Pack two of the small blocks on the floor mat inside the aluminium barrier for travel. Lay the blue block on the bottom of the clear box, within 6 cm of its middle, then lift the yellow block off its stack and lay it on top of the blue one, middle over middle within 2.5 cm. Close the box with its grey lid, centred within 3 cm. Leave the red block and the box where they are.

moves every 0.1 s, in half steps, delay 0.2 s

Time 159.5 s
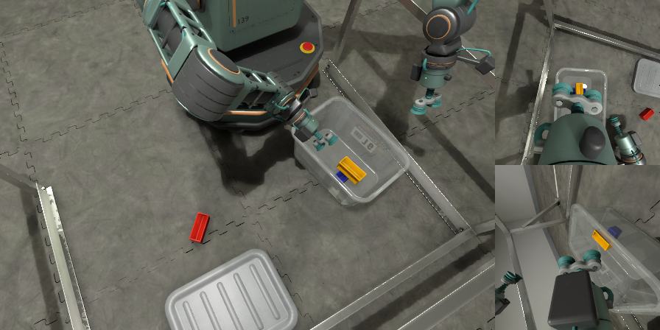C566 R555686345572552454444583505040e485595331 L609645353517589459411496454040e619558436

R437540430496484534500
R437540430495484536500
R438540431495482536500
R437538430495482536500
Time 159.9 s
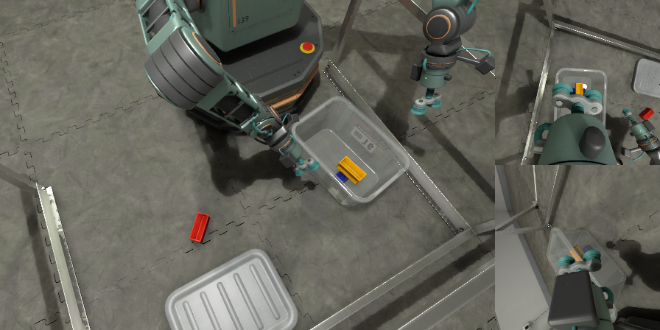C566 R542695330562567460425566495040e477589330 L609645353517589459411496454040e619558435

R437538430495484536500
R437538430495484536500
R435538428495484536500
R435536428493484534500
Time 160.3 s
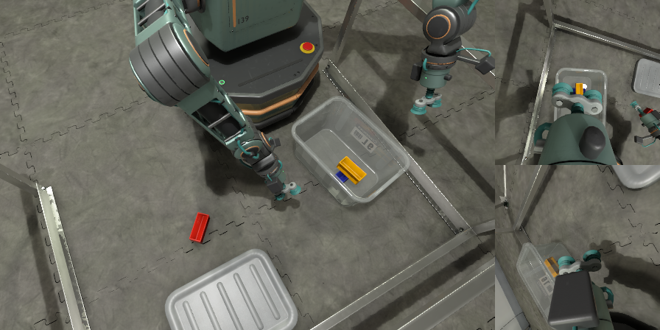C566 R528703315548580464412545482040e473588330 L609645353517589459411496454040e619558436

R435534426493484534500
R432532423492484533500
R432528423492484530500
R431522422490484529500
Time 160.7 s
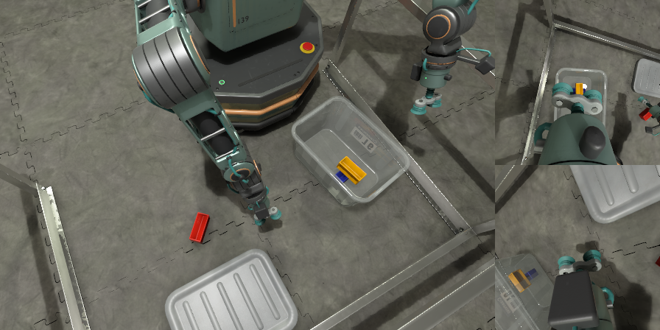C566 R514711299532588465407521469040e474590329 L609645353517589459411496454040e619558436

R431514422489486528500
R437508430490490523500
R446502438490492518500
R461500451492492512500
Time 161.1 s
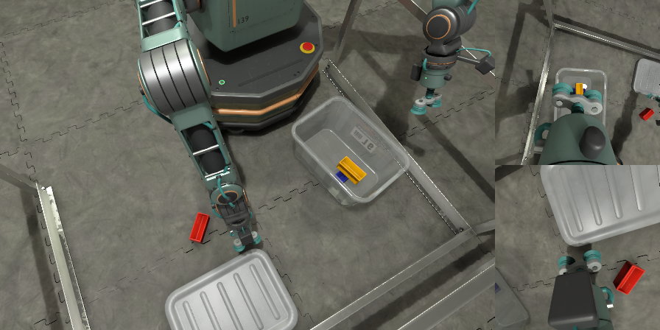C566 R499714283518591462409501459040e474594328 L609645353517589459411496454040e619558436

R470500465495494509500
R482500481
R494500495497500503500
hold
